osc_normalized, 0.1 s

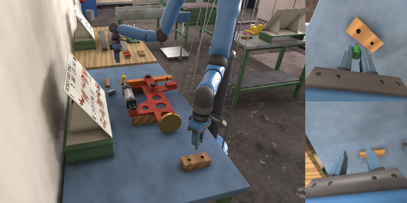R 475 -392 152, 0 0 -100, 14 99 0, 46. L 411 526 109, 0 0 -100, 94 34 0, 22. Base. Camera 889 1099 765, -36 -77 -54, -91 42 0

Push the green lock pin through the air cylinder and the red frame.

[0.000, 0.000, 0.000, 0.000, 0.000, 0.000, 0.02, 0.066, -0.148, 0.043, 0.003, 0.000, -0.012, 1.00, 0.000, 0.000, 0.000]
